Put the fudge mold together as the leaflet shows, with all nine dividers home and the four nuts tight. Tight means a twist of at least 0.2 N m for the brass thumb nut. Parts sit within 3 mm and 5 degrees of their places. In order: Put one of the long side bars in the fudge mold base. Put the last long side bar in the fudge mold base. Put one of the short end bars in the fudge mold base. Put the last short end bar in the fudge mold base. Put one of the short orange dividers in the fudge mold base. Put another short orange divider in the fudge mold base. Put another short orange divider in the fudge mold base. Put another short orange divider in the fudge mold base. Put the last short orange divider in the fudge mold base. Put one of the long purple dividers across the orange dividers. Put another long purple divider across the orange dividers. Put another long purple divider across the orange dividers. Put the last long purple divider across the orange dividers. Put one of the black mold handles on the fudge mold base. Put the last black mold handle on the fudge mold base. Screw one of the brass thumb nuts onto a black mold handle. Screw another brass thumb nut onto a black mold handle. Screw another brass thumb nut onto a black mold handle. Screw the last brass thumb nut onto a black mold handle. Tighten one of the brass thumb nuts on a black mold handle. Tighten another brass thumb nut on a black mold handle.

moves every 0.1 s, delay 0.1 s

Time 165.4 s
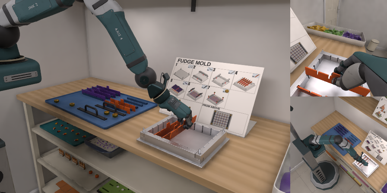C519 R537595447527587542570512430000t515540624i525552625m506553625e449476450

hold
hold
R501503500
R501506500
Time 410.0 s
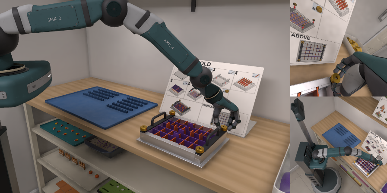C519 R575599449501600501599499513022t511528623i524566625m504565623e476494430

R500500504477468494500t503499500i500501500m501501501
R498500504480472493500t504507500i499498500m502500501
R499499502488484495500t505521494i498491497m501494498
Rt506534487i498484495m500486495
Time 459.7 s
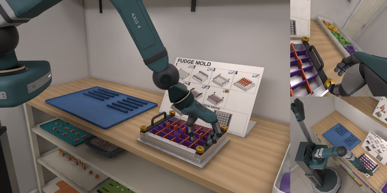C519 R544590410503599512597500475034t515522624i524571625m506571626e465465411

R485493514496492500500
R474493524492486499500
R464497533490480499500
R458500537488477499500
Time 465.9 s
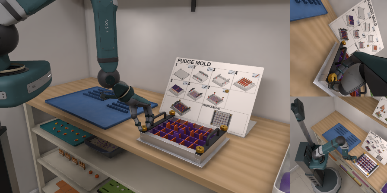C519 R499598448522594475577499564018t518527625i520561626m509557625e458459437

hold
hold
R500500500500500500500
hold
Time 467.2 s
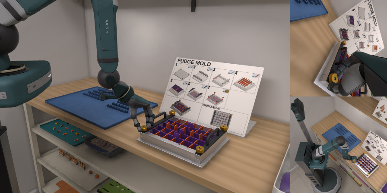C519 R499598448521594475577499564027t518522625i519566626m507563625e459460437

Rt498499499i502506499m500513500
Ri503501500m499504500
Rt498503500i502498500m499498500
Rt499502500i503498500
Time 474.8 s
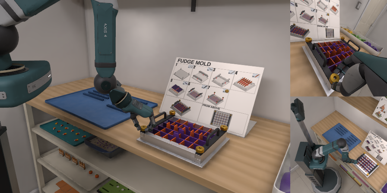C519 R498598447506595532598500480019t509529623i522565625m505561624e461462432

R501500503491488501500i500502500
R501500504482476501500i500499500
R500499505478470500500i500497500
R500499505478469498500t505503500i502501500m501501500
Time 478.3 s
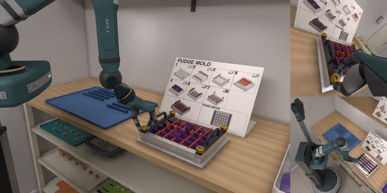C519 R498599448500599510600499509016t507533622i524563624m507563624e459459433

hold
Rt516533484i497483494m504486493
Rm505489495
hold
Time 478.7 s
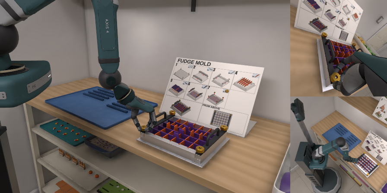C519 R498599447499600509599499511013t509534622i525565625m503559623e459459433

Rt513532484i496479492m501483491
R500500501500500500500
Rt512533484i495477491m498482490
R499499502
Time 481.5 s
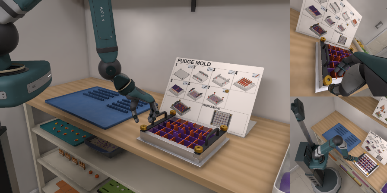C519 R498591448502600501597497524033t515523625i524571625m507571625e453452433

R499504506486478494500
R499504505486478494500
R499505505486479494500i500499500m500499500
R499507504487481494500
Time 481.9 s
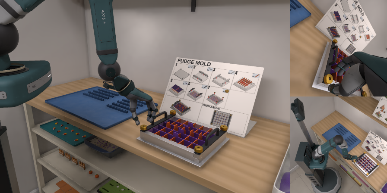C519 R498593449514598483585497553034t515523625i524572625m507572625e454454436

R499510504489484495500t500502500i499500500
R499514502494491497500t500501500i500499500m500499500
R500515501498497499500t500506500i500496500m500495500
R500510501t500506500
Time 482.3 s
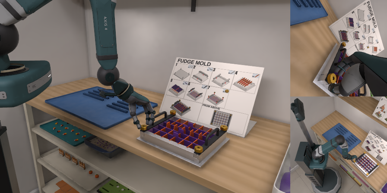C519 R498598450522594475576500565031t515524625i524570625m507570625e458459438

Ri500496500m500495500
Rt500501499i500496500m500495500
Rt500500499i500496500m500495500
Ri500496500m500495500
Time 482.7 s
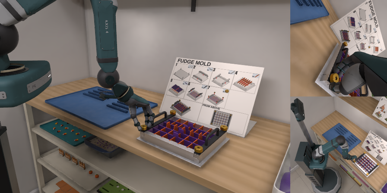C519 R498598450522595476576499565024t515526625i524566625m507564625e458460438

Ri500495500m500495500
Ri500495500m499500500
Ri500495500m500501499
R499500499t502515497i499494498m499492497
Rt503530490i498487495m499485493
Rt505541482i497481491m499479490
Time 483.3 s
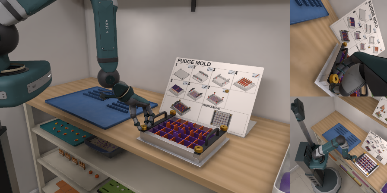C519 R498598450522595476576499565020t515527624i524562626m506561625e458460438

Rt504536484i497482493m499482491
R499500499t503530488i498485494m498484493
Rt504534486i497483494m496482492
Rt505537483i497480492m498480490
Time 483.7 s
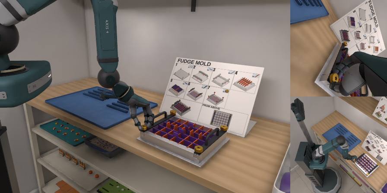C519 R498598450522595476576499565018t515528624i524562625m506561625e458460438

Rt505538482m499479489
R500500499500501501500
R500500499504506503500t505538482i495479491m501483490
R499500500507512506500
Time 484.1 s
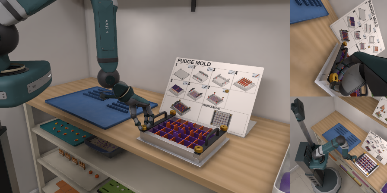C519 R499598450521595476577499564017t516528624i526562625m508559625e458460438

R499500500509515507500
R501500498510516507500
R502500497510516506500
R501500497510516505500
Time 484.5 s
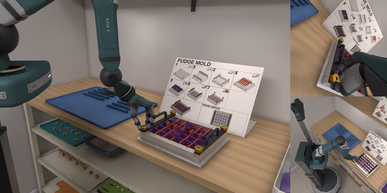C519 R498598450507599486588500547016t512529624i523562625m503559624e458459436

R501500497510517504500
R501500497510516504500
R501500497508512502500
R500500498505508501500
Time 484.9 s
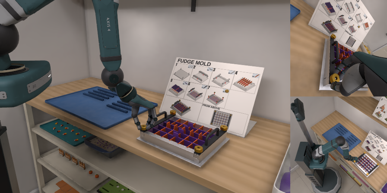C519 R498598450500600500596500526016t512529624i523562625m503559624e458459435

R500500498504506501500
R500500498504506501500
R500500498504506501500
R500500498504506501500
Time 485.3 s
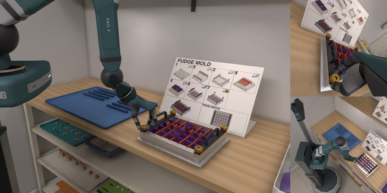C519 R498598449499600505598500518016t512530623i523563625m503559624e459459434

R500500498504506501500
R500500498504506500500t509537483i497477490m502482492
R500500498504505500500
R501500498504505500500
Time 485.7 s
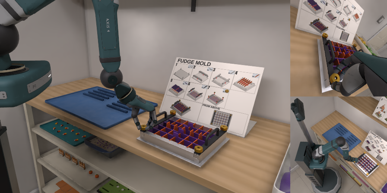C519 R498598449499599511600500510013t511531623i525563625m501556623e459459434

R501500499504505500500
R501500499505506500500i494475489m504488493
R501501499507510500500
R500501498510513500500
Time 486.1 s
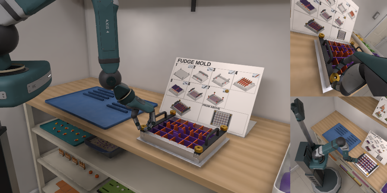C519 R498598449500599517600500501013t512531623i520564626m502554623e460460433

R500501500509511499500i504475490m503488494
R500501501506507499500
R500500502504505499500t508535483m501489494
R500499502504505499500t510532485i492470487m498489495
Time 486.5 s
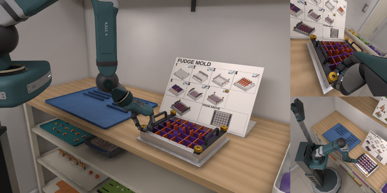C519 R498599448503596527599500487002t510538621i530562626m507548620e461461433

R499499502504505499500t509532484i489477491
R499499502504504499500
Rt510533484i495475490m499488494
R500500502
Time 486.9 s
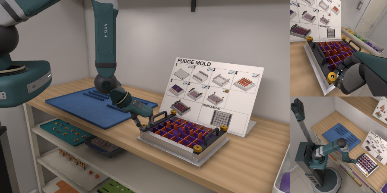C519 R498599448506594532598500481001t509539621i521562626m506548622e461462433

R500500502500500500500
R500500502t511533482i499474489m499487492
Rt510532484i500476491
Rt509523490i500480493m500494496
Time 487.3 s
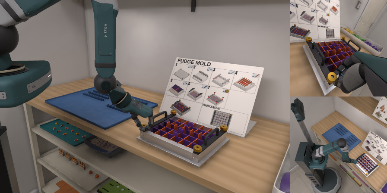C519 R498599448506594533598501480000t510539622i523562626m506548622e461462432

R499499504t506503499i498495497m500508501
Rt505487502i495505499m501516502
R499499504499497499500t506485503i497507499m501516503
R501499506490487500500t508483503m500512502
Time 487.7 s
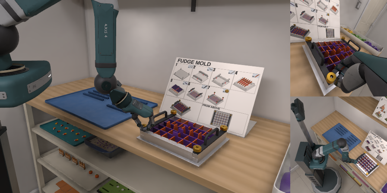C519 R498599448506594532598501480008t509538622i525563626m506558624e461462433

R503498507482476501500t508487502i498504499
R503498506478470500500t505492501i499501500
R501499504478469498500t500499500
R499500504478468495500t498504500
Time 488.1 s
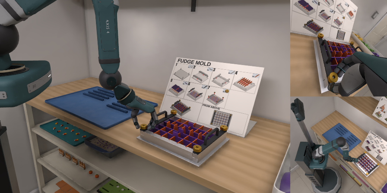C519 R499598449499600508599499514031t518521625i523568625m506567625e459459435

R497500505479468493500t497505500
R497500504480468490500t498504500i500499500
R496501503481471488500t499506500i501500500m500495500
R496501502488481492500t499506500
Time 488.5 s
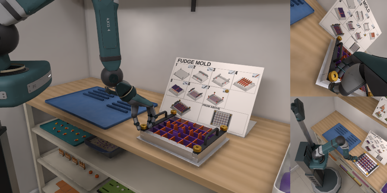C519 R499598450514597480582499557026t516526625i523568626m506567625e458459438

R498500501t500505500i500499500m500495500
Rt500505500m500495500
R499501500t500505500m500495500
R499501500500500500500t500501500m500495500
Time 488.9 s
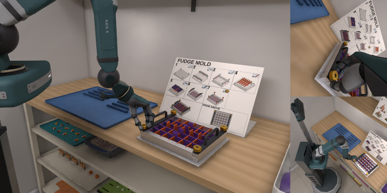C519 R498598450522594475575500566019t515532625i524570626m506561626e458460438

Rm500494499
Rm500493499
Rm500493499
R500500500500500500500m500492499
Rt500504499i500497499m500496498
Rt501507498i500496499
hold
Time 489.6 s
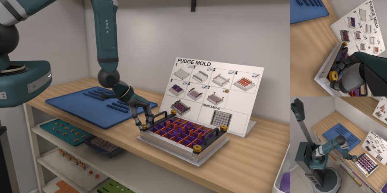C519 R499598450522594475575500566016t515532625i524568626m507558627e458460438

Rt501506499
Rt500502500i500499500m500498500
R498500500t500499500i500501500m500500501
Rt500496500i500503500m500503500
Rt500494500i500505500m500504499
Rt500490500i500510500m500516498
Rt500493500m500516498
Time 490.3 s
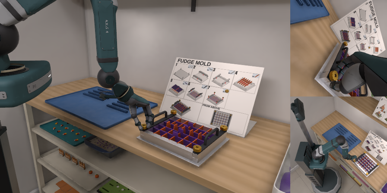C519 R498598450522594475575500566024t515528625i524572626m506561627e458460438

Ri500508499m500515497
Ri500505499m500502499
Ri500501500m500497501
Ri500495500m500495501
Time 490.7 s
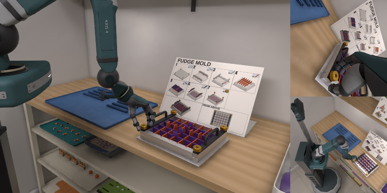C519 R498598450522594475575500566041t515522625i524581625m506575624e458460438

Ri500491501
Ri500491500
hold
Ri500496500
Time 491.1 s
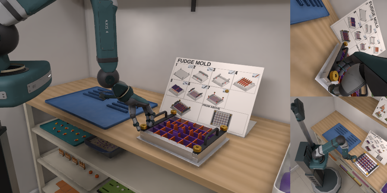C519 R498598450522594475575500566035t515522625i524573626m506572625e458460438

Ri500499500
R500499500
R500495500
R500490499
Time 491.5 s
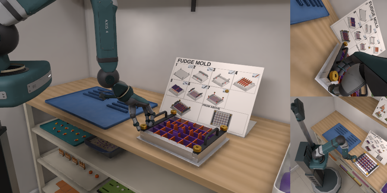C519 R498597450522594475575500566034t515522625i524571625m506572625e458459438

R500483499
R500477499
R500482499
R500492499
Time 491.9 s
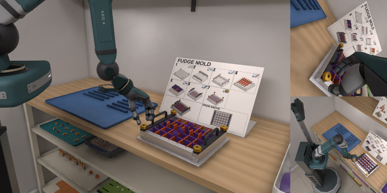C519 R498590450522594475575500566034t515522625i524571625m506572625e452452436

hold
hold
hold
hold
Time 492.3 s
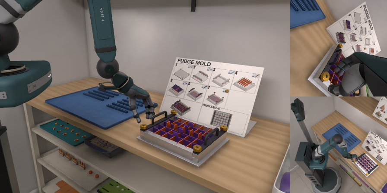C519 R498590450522594475575500566034t515522625i524571625m506572625e452452436

R500507504500499500500
R500513507t500501499
R499516506500499501500
R499514503t501502500i500499500
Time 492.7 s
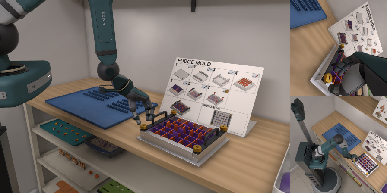C519 R498594452522595476575500567033t515523624i524571625m506572625e455456438

R499513501t501506499i500497499m500498499
R500512500t501500500i500499500m500500501
R500507500t500499500m500499500
R500503500
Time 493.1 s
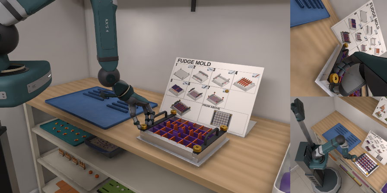C519 R498598452522595476574500567030t516525624i524569625m506571625e458460439

hold
Rt500504500i500496500m500495500
hold
Ri500496500
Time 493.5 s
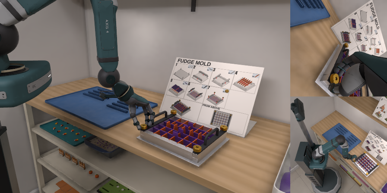C519 R498598452522595476574500567027t515526624i524568625m506567625e458460439

Rt500499500i500495500m500495500
Ri500495500m500495500
Ri500495500m500495500
Ri500495500m500500499
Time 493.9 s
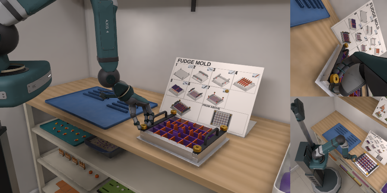C519 R498598452522595476574500567023t515524624i524563626m506563626e458460439

R499500499t500507499i500497499m500497499
Rt502523493i499490496m499490495
Rt504536486i497483493m499483492
R500501499t504536485i497482493m499482491
Rt503528490i497485495m499485494
hold
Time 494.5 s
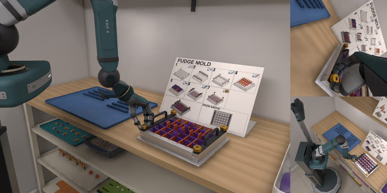C519 R498598452522595476574500567018t515528624i523562625m505561625e458460439

Rt504532487i497483494m499484493
Rt505536484i497481492m500482491
R500500499501501500500t505538483i497480492m500481490
R501500499504506503500
R501500498507512506500
R502500498509515507500
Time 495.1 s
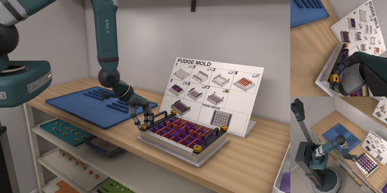C519 R498598452518596478578500562018t514528624i523561625m507561625e458459439

R502500497510516507500
R502500497510516506500
R501500497510516505500
R501500497510516504500t508538482i497482492
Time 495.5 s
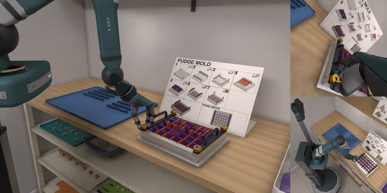C519 R498598452505599489590500543018t513528624i524561625m507561625e458459437

R501500497510516504500
R501500498511516503500
R501500498510516503500
R501500498508512502500
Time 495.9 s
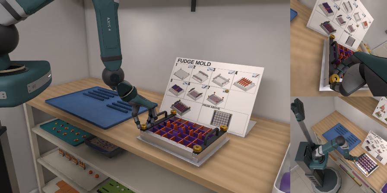C519 R498598451500600504598500522018t513528624i524561625m507561625e458459436

R500500499506508501500
R500500499504506500500
R500501499504505501500t510538482
R500501500504506501500
